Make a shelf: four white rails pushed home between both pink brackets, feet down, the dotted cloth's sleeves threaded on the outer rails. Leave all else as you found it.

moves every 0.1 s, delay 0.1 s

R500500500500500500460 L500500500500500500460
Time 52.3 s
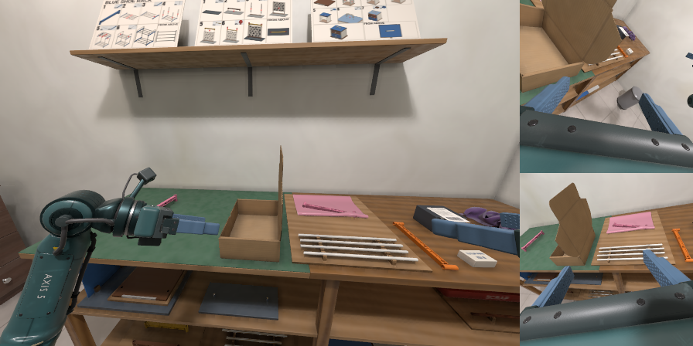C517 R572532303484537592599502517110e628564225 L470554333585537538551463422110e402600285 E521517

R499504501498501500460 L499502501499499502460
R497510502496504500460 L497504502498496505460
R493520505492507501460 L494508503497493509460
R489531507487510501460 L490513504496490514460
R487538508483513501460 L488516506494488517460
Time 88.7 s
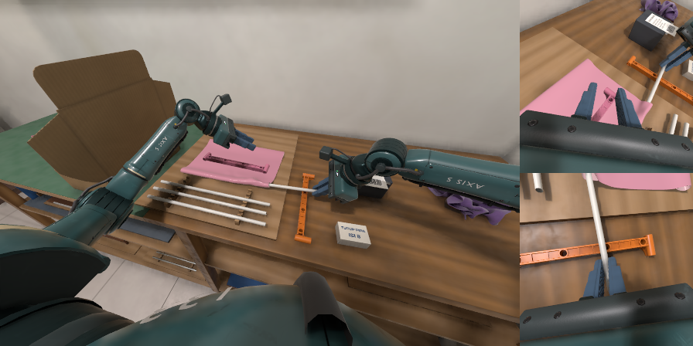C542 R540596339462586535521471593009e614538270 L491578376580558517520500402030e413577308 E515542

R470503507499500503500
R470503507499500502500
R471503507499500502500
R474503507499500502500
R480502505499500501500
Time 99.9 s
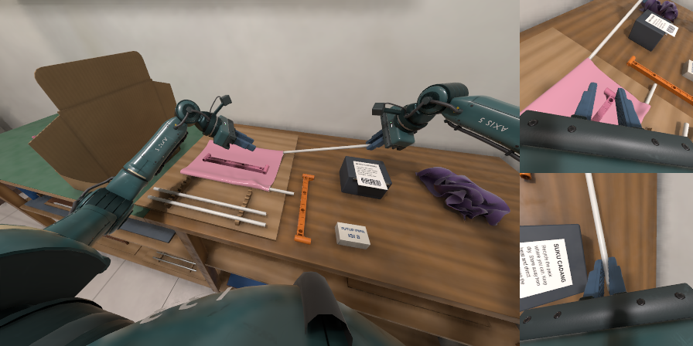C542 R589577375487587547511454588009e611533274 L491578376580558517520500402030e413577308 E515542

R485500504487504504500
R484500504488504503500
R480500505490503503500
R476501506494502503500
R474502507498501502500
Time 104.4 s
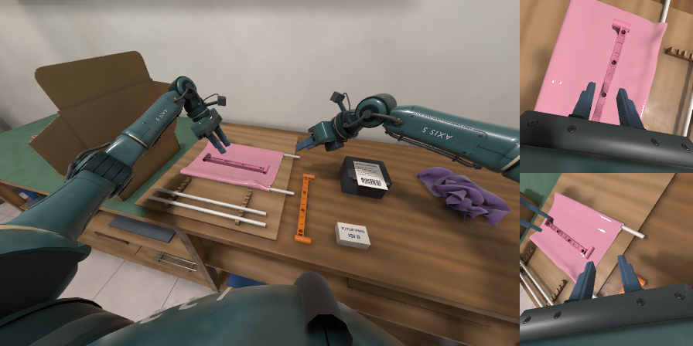C542 R531572365450572548584527546036e604534280 L465586381545589493480503402034e415560318 E515542

R500485478489521517500 L485505503500505508500
R500485478488521517500 L487507503500505507500
R501485477488521517500 L490509503501504505500
R501485478489521517500 L491512503
R500487481490519515500 L493513502
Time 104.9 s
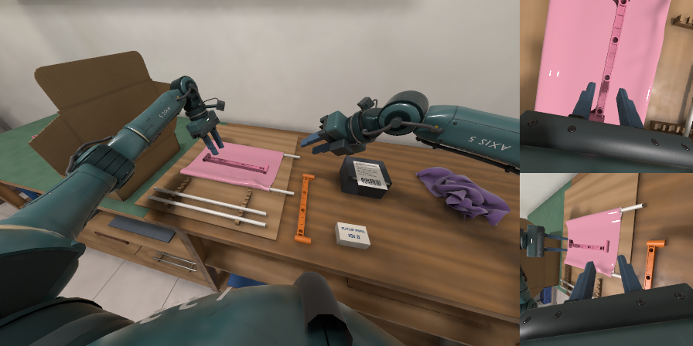C542 R532565353448567553582557507036e613530271 L458589382534594490471500404034e417556319 E515542

R500490486492514511500 L495511502
R500494490495509507500 L497507501
R500497495498505504500 L499503501
hold
L500500500
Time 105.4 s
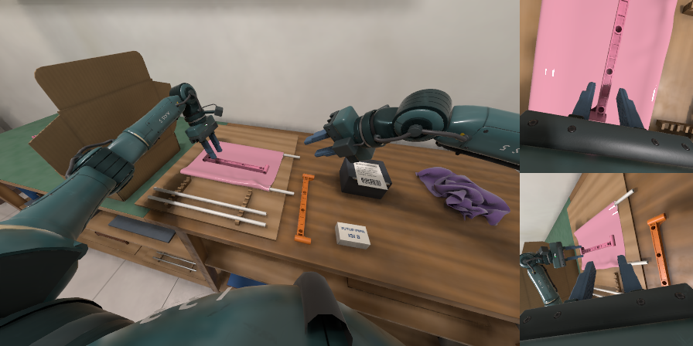C542 R532560346449564558568571482036e617529266 L456594383533594490471500404034e416558319 E515542

hold
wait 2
L503506499
L505512498
L506515498499499500500
L505515498500499500466
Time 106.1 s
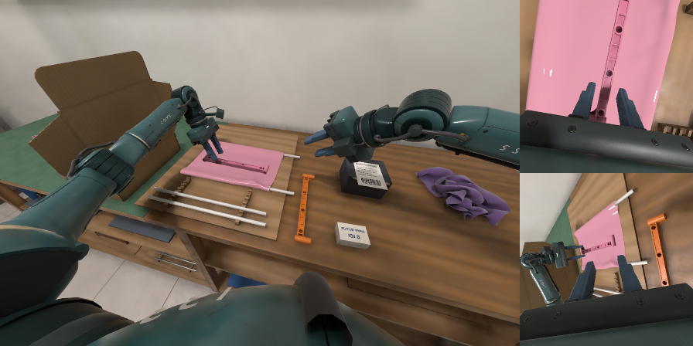C542 R532560346449564558568571482036e617529266 L457596383533594491471501404034e416559318 E515542

L504511499
L502506499
L501502499
hold
L500501500
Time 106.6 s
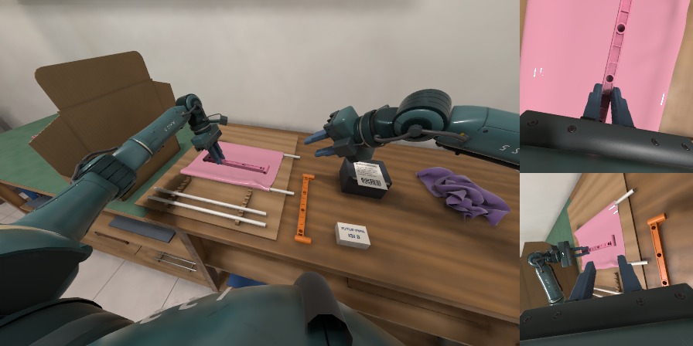C542 R532560346449564558568571482036e617529266 L459601382533594491472501404015e416562317 E515542

hold
hold
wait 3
R498500500 L501496500
R495500500 L503490499
R490499501e495495506 L506480498499500500500
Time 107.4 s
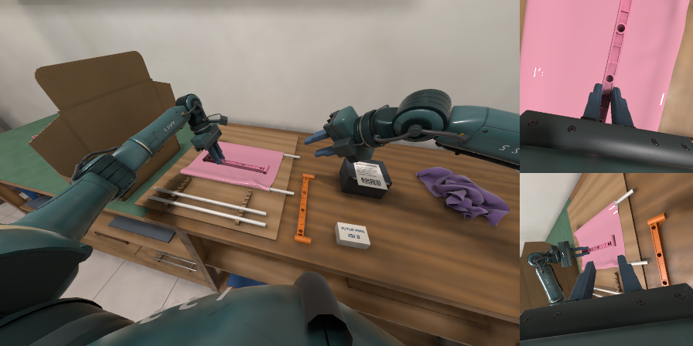C542 R532560347449564558568571482036e617529266 L459601382533594491472501404015e416561317 E515542

R487499501e493494508 L508474496499498500500
R485499500 L510475493497493498500
R484500500 L512479489494488497500
R483499501 L514485484490483495500e497508496
R483499501 L515490480488478493500
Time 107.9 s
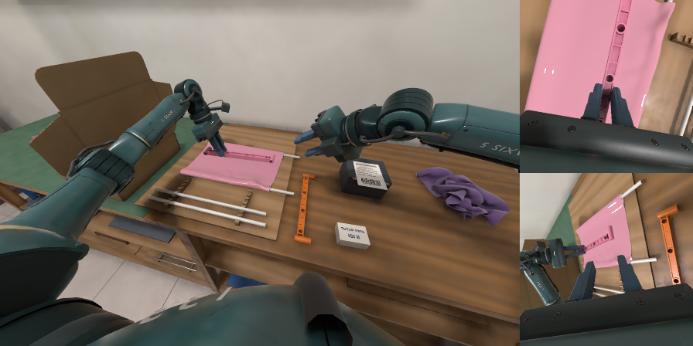C542 R524560347449564558568571482036e613527271 L464589379536593490482496402015e416559318 E515542

R484499501 L515492479487475493500
R484499500 L514492480487475493500
R484499500 L515492480487475492500
R484499501 L515492480486475492500
R484499501e489495509 L515492480486475493500
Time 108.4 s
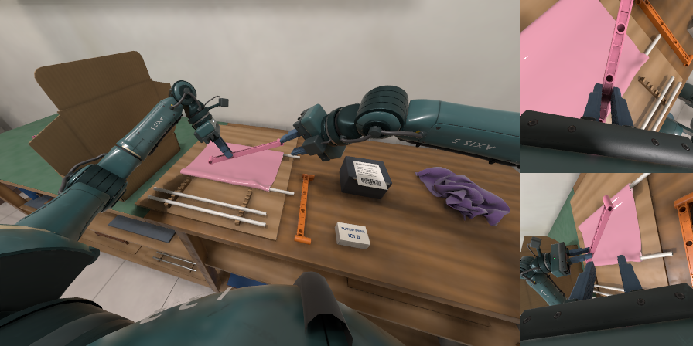C542 R516559347449564557568571482036e607526276 L471584369551585490520476405015e410566313 E515542

R483500501 L515492481487475493500
R483502502 L514492481487475493500
R484505505 L514492481486475492500
R484510509 L514492481486475492500e490513485
R484515513 L514493481487475493500
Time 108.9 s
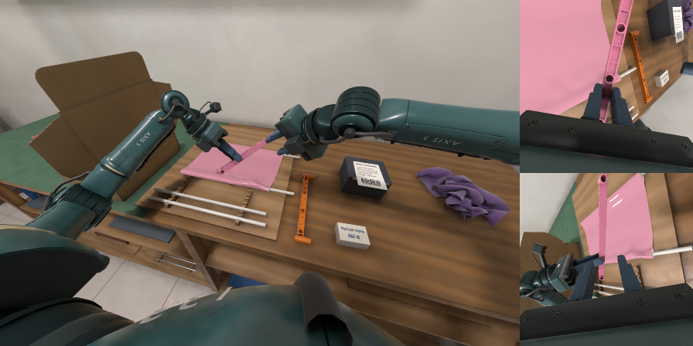C542 R507560348449564557568571482036e601525282 L480580359565576499555451433015e403572305 E515542

R485517515 L513493482488476494500
R487516515 L512493484488478494500
R490513512 L509495488491483495500
R494509508 L505497493494489497500
R497504503 L503498496497495498500
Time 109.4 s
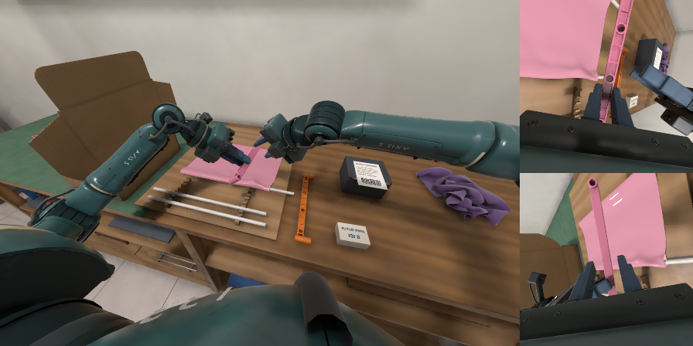C542 R499568356449564557568571482036e592530288 L487576349572568515569431477015e399576298 E515542

R499501501
hold
R500500500 L500500500500500500500
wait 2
R496504504e496499502
R492508508e490500505
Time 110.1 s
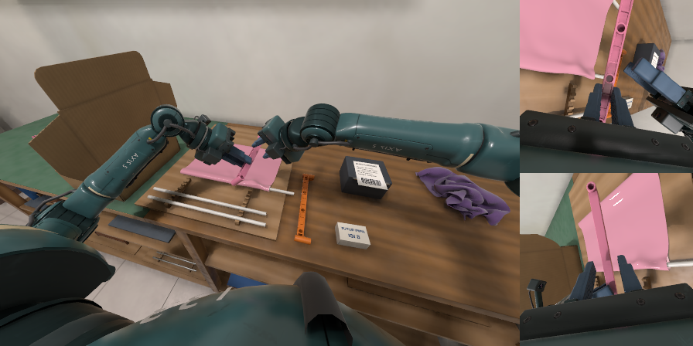C542 R498569357449564558568571482036e591531288 L488575348573567516569430482015e399577298 E515542

R489511510
R489512511500500500464
R491511510 L500500500
R494508508
R497505504
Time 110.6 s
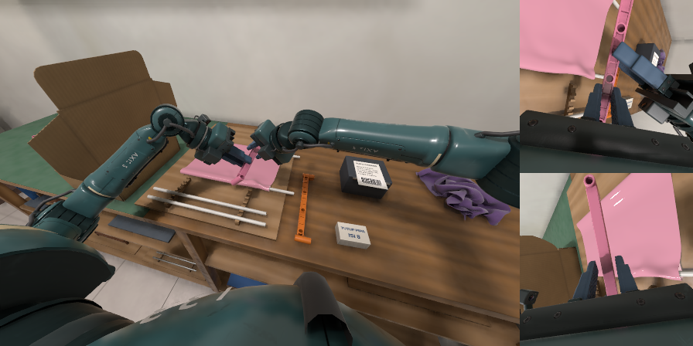C542 R493575362449564557568571482024e585533291 L488575348573567516569430482015e399577298 E515542

R498501501
hold
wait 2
L501499499500501499521
hold
hold
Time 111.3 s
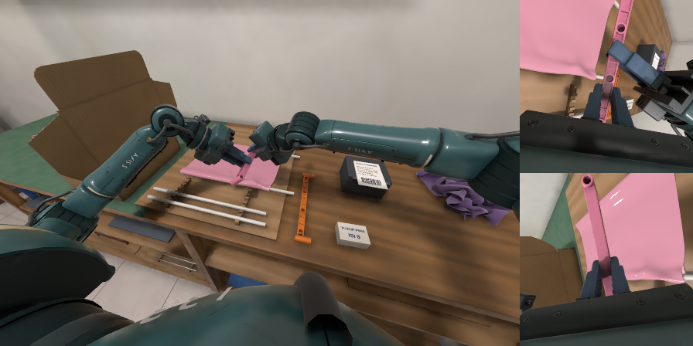C542 R492576363449564557568571482015e584534292 L488575348572567517569430482016e398577298 E515542

hold
hold
R500500500
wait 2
L497497499
L492493498
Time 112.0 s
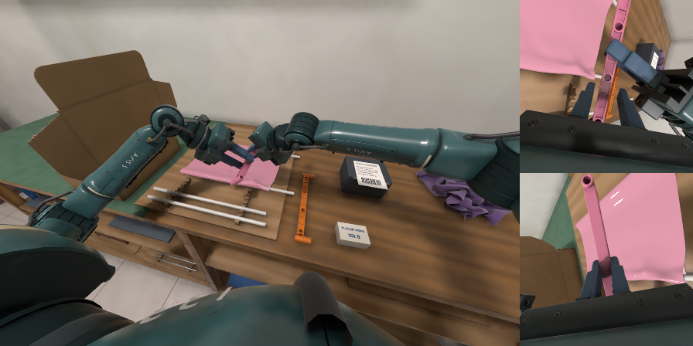C542 R492576363449564557568571482015e584534292 L488575348573567516568430482036e399577298 E515542

L485487497
L479482495501501500500
L478484493504505500488
L483491492508510499500
R502501499499500498500 L489499491513515498500
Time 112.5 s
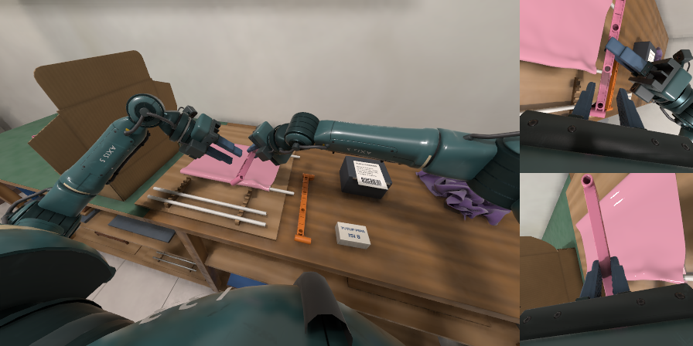C542 R492576363449564557568571482015e584534292 L480568346573566516568430477030e392572295 E515542

R506502496499500496500 L495506490517519497500
R512504492498500494500 L498510489519521496500
R520507487497500490500 L498512489519522496500
R525510483496500487500 L498512489519522496500e503515488
R528510481496500485500 L498512489519522496500e505515489
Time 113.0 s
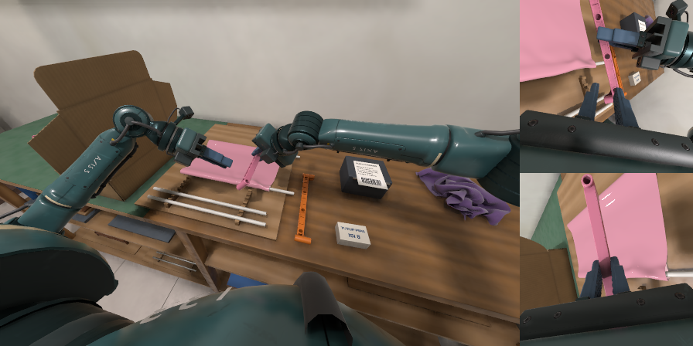C542 R497578359455570556575563480015e586531291 L476571340581558507549441436024e389576287 E515542

R529510481496500485500 L498512489520522497500e505513491
R530510480495500484500 L497513489520522497500
R529510480495500484500 L497513489519522496500
R529510481495500485500 L497513488519522496500
R529510481496500485500e504487495 L498514488519522497500
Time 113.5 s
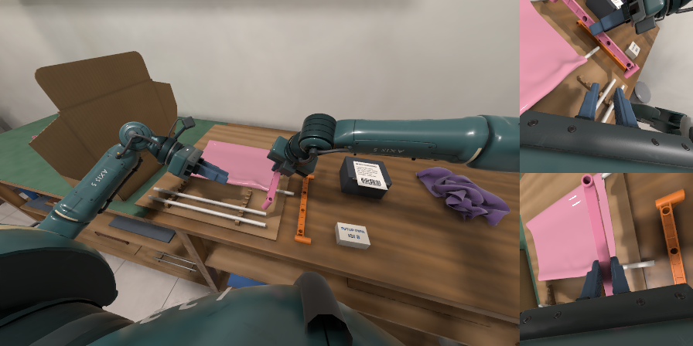C542 R513584349478584550589538476015e591524288 L475578334585553492511468406024e391583282 E515542

R530510480496500484500e503486495 L498515489519521497500
R529508481496500485500e501488496 L500518491516517497500
R528508482495500486500 L503522493511512498500
R523507485496500488500 L505522495506507499500
R516505489498500491500 L505518497
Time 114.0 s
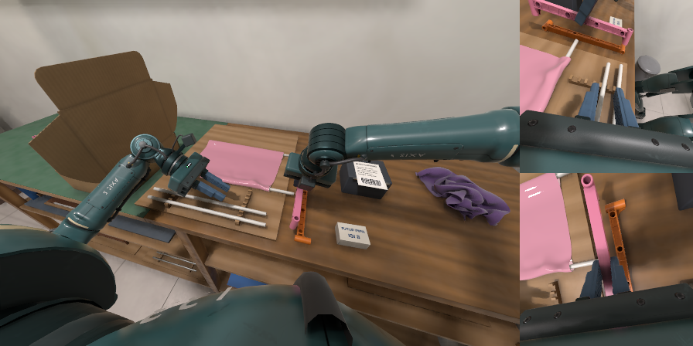C542 R529589339502590543596510475015e593518285 L475588328583553479477498403024e394588280 E515542

R509502494499500495500 L503512499
R504501497499500498500 L501505500
hold
hold
hold
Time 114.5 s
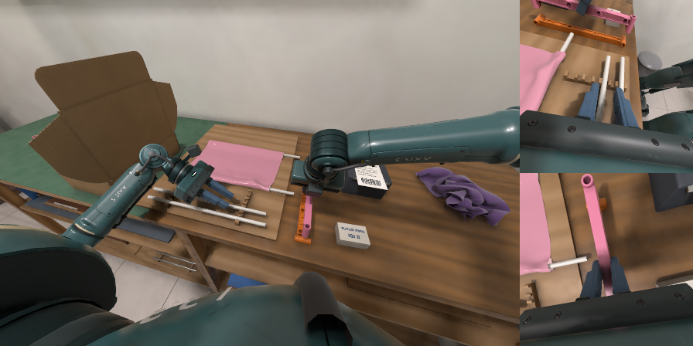C542 R533590335510591541597501475015e594517284 L476593328582553478475500403024e395590278 E515542

hold
hold
R499500500
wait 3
L502505500
L503510500
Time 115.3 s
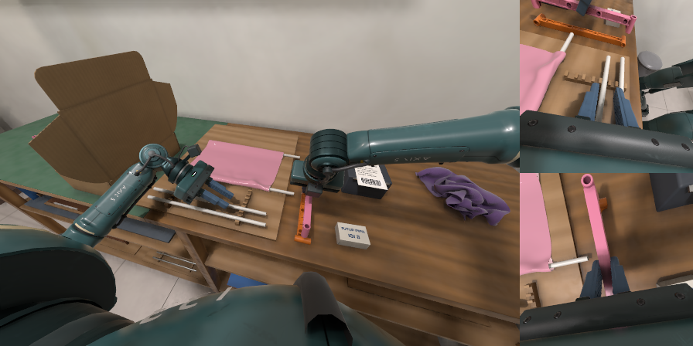C542 R533590335510591541597501475015e593517284 L476593328582553479475500403024e395590278 E515542

L504514500
L505514500
L504511500
L502506500
L501503500
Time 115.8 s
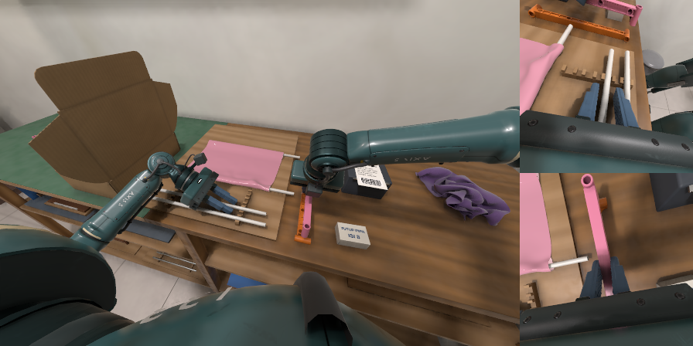C542 R533590335510591541597501475015e593517284 L478600328582553478475500403024e397592277 E515542

hold
hold
L501501500500500500476
hold
hold
hold
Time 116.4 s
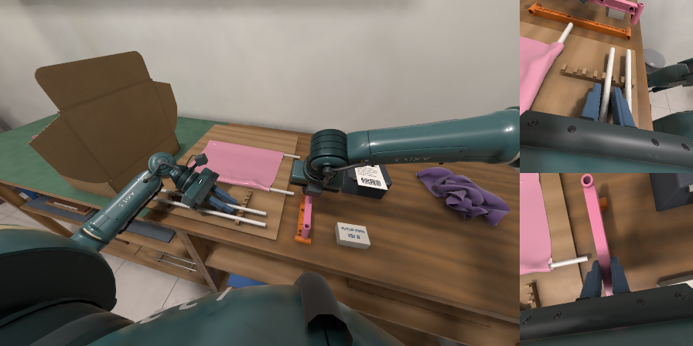C542 R533590335510591541597501475015e593517284 L479600328582554479475500403018e397592277 E515542

hold
hold
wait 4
L500496500
L501491500
L503484503
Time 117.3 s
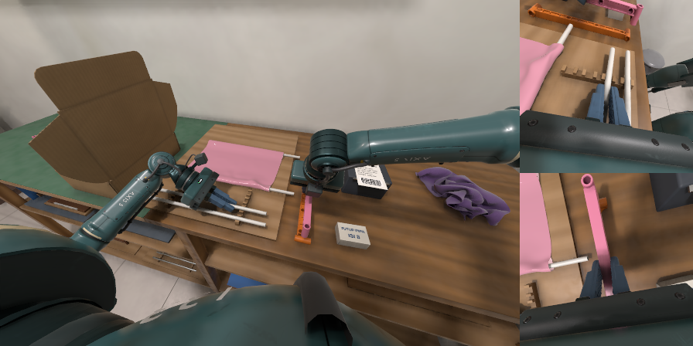C542 R533590335510591541597501475015e593517284 L479599328582553479475500403009e397592277 E515542

L506481507
L515482515501500502500
L524486523501500503500
L529489529501500504500
L532491532501500504500e535495536
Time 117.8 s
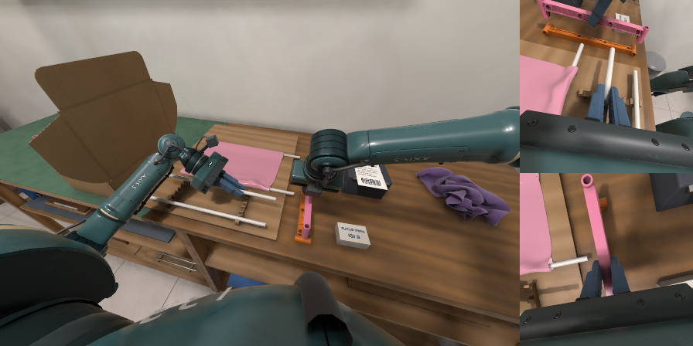C542 R533590335510591541597501475015e593517284 L485591334581555479475500403009e402590288 E515542

L533492531502499504500e536493533
L532494528502499503500e533491528
L528496519501499502500e526493520
L523499510501500502500e520496513
L516501503
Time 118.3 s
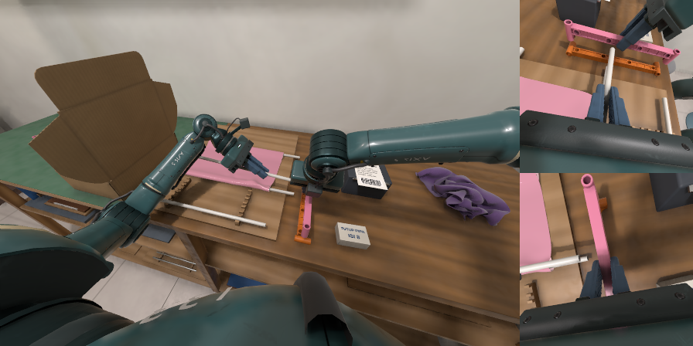C542 R533590335510591541597501475015e593517284 L503587349577561480475500403009e420585305 E515542

L510501500
L505501499
hold
hold
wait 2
L501501501
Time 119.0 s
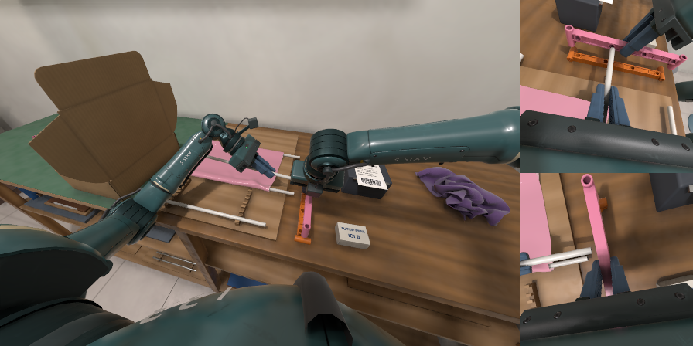C542 R533590335510591541597501475015e593517284 L507588350576561480475500403009e424585306 E515542

L502502502
L503502502
L503501500
hold
hold
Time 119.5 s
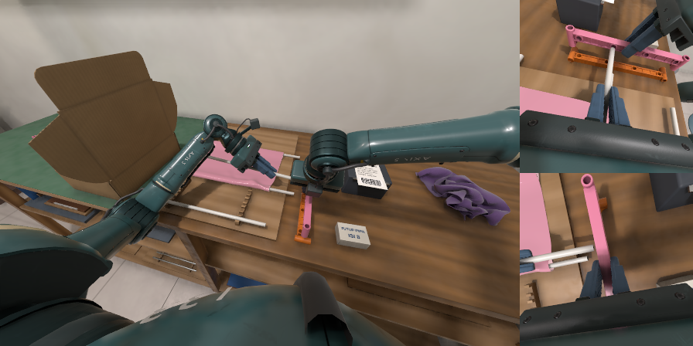C542 R533590335510591541597501475015e593517284 L508588350576561480475500403009e425585307 E515542

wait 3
L501500500
L503499499
L503499499
L502500499
L501499500
L501498500
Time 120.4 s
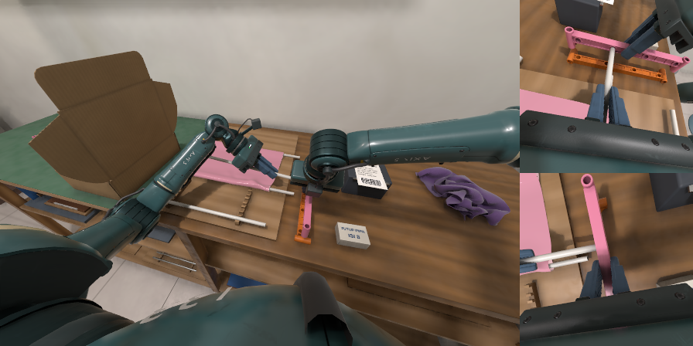C542 R533590335510591541597501475015e593517284 L509588350576561480475500403009e425585307 E515542

L501498500
hold
L500500498499500498500
L500502498499500496500
L501503501499500495500
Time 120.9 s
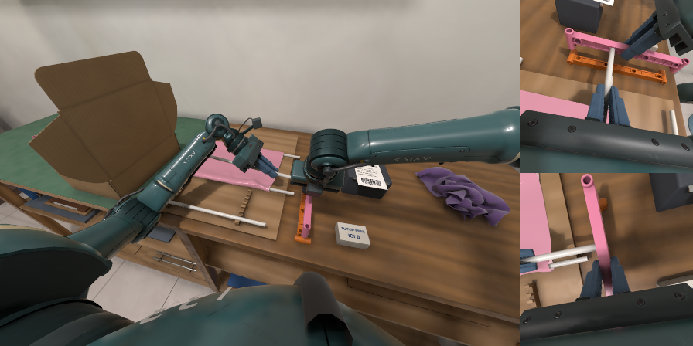C542 R533590335510591541597501475015e593517284 L509588349577561480475500403009e425585307 E515542

L502503503499500495500
L502503501499500496500
L501502499499499497500
L501501499499499498500
hold
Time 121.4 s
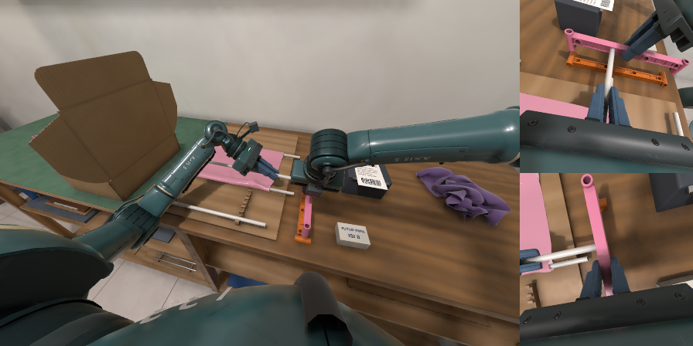C542 R533590335510591541597501474015e593517284 L510590350581555479475500403009e425588305 E515542

hold
hold
L503500499
L507500498
R499500500500500500500 L510499497
L512499497
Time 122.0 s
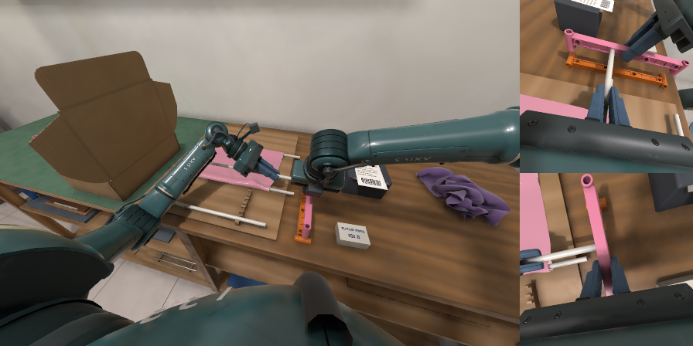C542 R534590335511591541597500474015e594517284 L511590349581554479475500403009e426588305 E515542

L513499496500500499500
L513499496
hold
L508499497
hold
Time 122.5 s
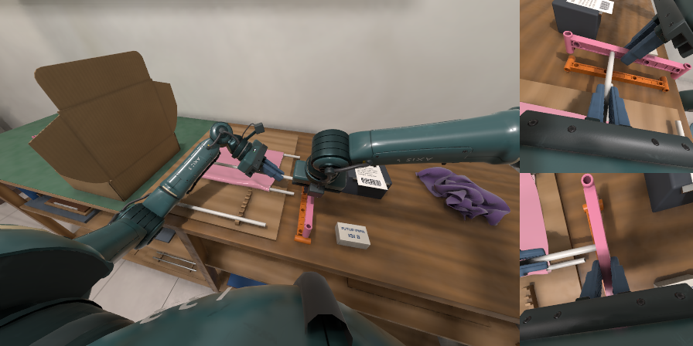C542 R535590335511591541596500473015e594517284 L514590349581555479474500403009e428588305 E515542

hold
L503499498
L498499499
L495499500
L494500501
L496500501
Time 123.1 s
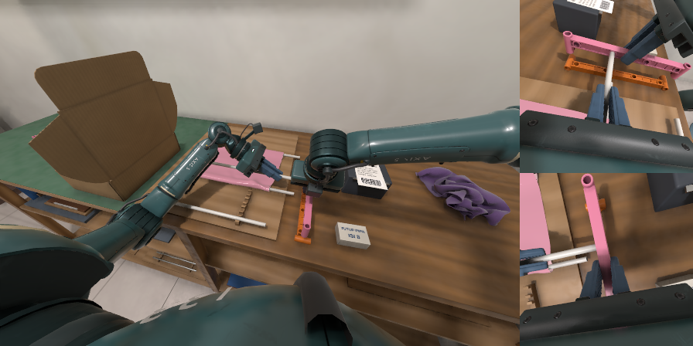C542 R533590335511591541596500474015e593517284 L513590349581555479475500403009e427588305 E515542

hold
hold
L498500501500500500515
hold
hold
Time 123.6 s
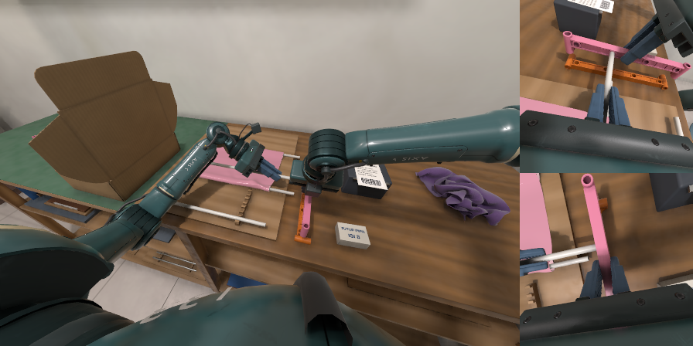C542 R533590335511591541597500474015e593517285 L512590349581555479475500403013e426588305 E515542

hold
L499500500
L499498500
L498493500
L495486501
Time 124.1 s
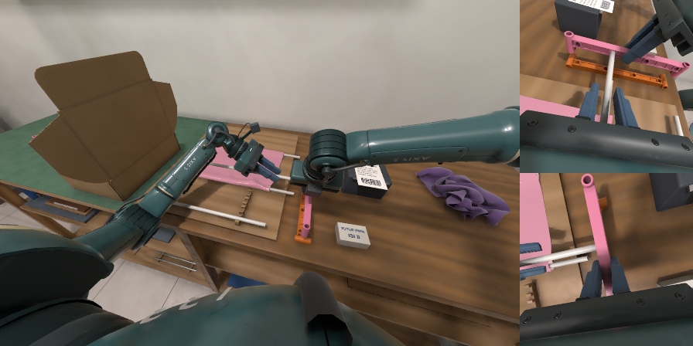C542 R533590335510591541597500474015e593517285 L511589349581554479475500403024e426588305 E515542

L489481499
L483479495
L475484485e482501491
L466494475
L459502467500501499500
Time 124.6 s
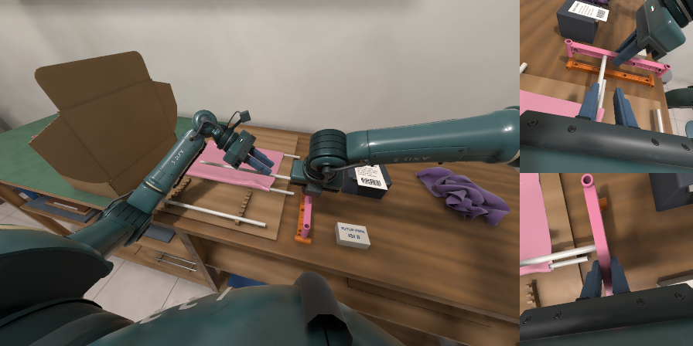C542 R533590335510591541597500474015e593517284 L504581346581554480475500403024e420586304 E515542

L455507462
L456509461499500499500
L458511461e461502454
L467514467
L479520476
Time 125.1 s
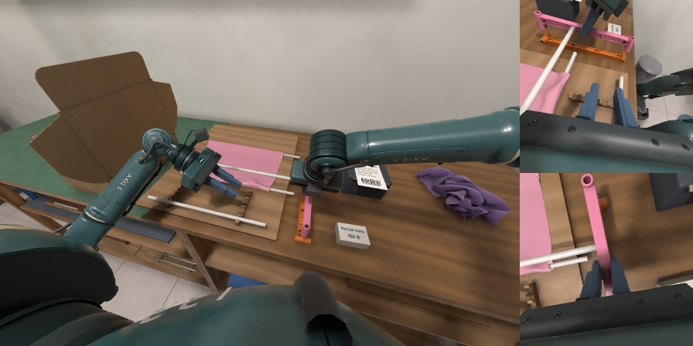C542 R533590335510591541597501474015e593517285 L481584327582553480476500403024e398589283 E515542

L491522485
L499519493
L502512498
hold
hold
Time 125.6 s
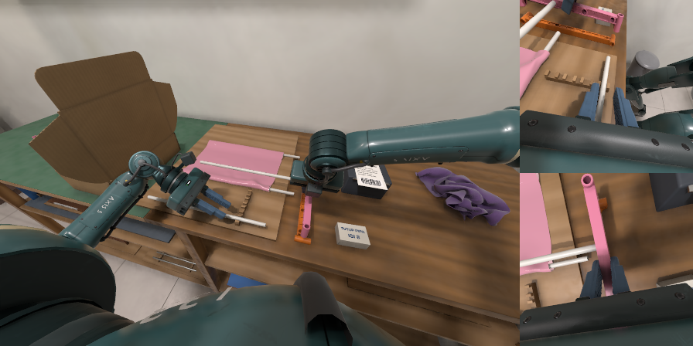C542 R533590335510591541597500474015e593517285 L476593319582553479475500403024e393591272 E515542

L500500500
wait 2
L502505500
L504510501
L505513501
L505514500
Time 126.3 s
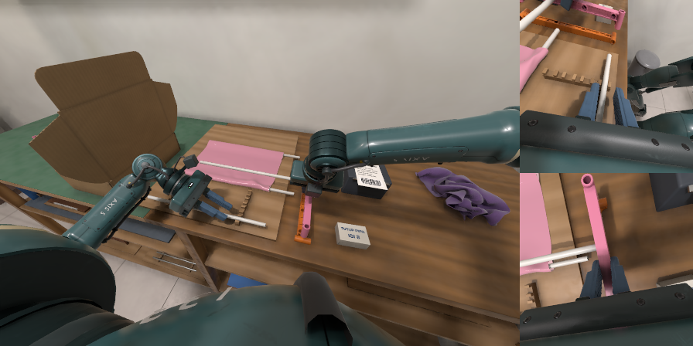C542 R533590335510591541597500474015e593517285 L477595319582553479475500403024e393591271 E515542

L504511500
L502507500
L501503500
hold
hold
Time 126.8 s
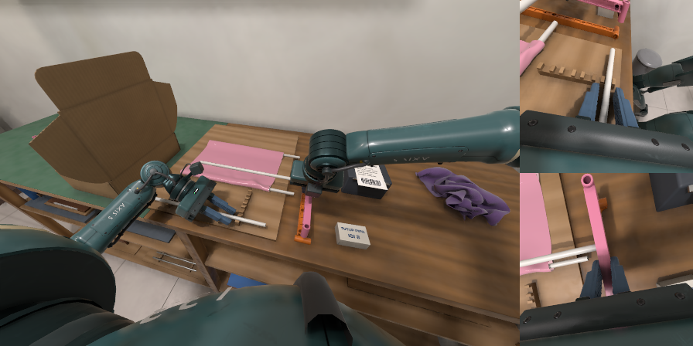C542 R533590335510591541597500474015e593517285 L478600319582554479475500403024e395593270 E515542

L500501499500500499476
hold
hold
hold
hold
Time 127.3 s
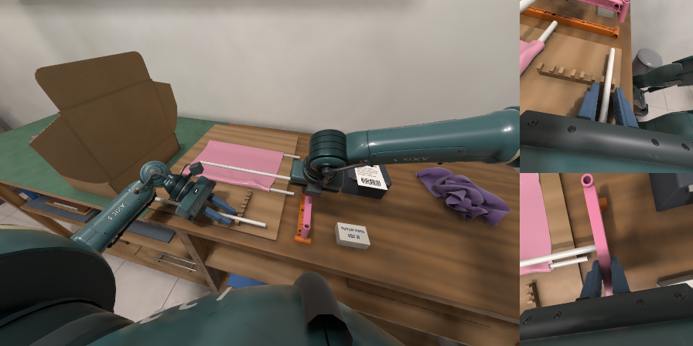C542 R533590335510591541597500474015e593517285 L478600319582554479475500403024e395593270 E515542

hold
hold
hold
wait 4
L500496500
L501491500
